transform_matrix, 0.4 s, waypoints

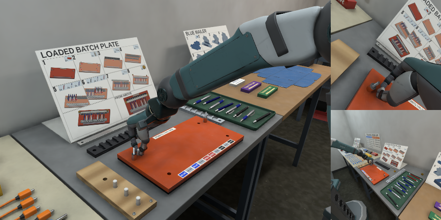R 231 -502 40, 0 1 -100, 29 -96 -1, 1, tips 16 35 124, 16 58 125, 6 45 62. Base. Camera 436 96 460, -39 -82 -42, -91 41 5
matrix: 0.956 0.293 0.000 0.231 0.292 -0.956 0.005 -0.502 0.002 -0.005 -1.000 0.040; gripper: 0.001; thumb: 0.016 0.035 0.124; index: 0.016 0.058 0.125; middle: 0.006 0.045 0.062
base: 0.000 0.000 0.000

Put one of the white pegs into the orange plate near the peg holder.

matrix: 0.956 0.293 0.000 0.231 0.293 -0.956 0.006 -0.502 0.002 -0.005 -1.000 0.040; gripper: 0.011; thumb: 0.016 0.030 0.124; index: 0.015 0.065 0.125; middle: 0.006 0.044 0.068
